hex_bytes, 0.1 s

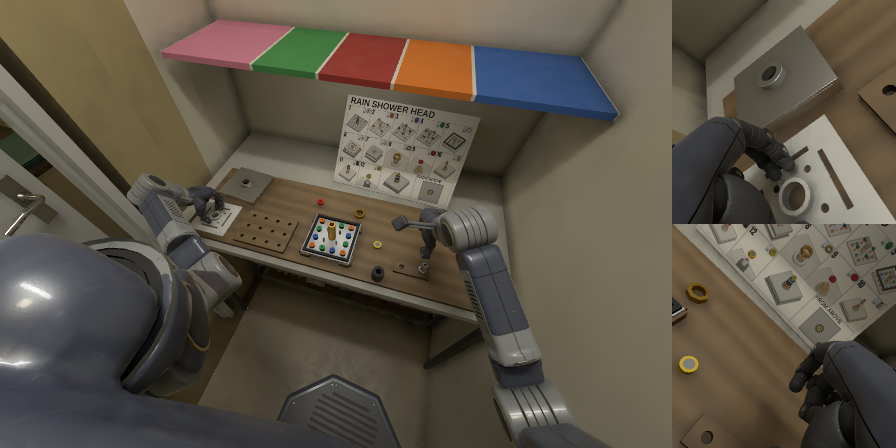R 217 546 363, 1 100 0, 14 0 99, 32, tips 16 14 108, 16 79 109, 6 44 74, -10 40 66, -21 39 60. L -403 654 543, 0 100 0, -29 0 -96, 44, tips 15 -17 125, 23 -77 126, 6 -76 125, -10 -40 66, -21 -39 60. Camera 689, 0 80 61, 100 0 0

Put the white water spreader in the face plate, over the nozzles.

800800800800800800AA480080080080080080080080080080080080080080080080780A8058008008008A1800800800800800800800800800800800800800800800
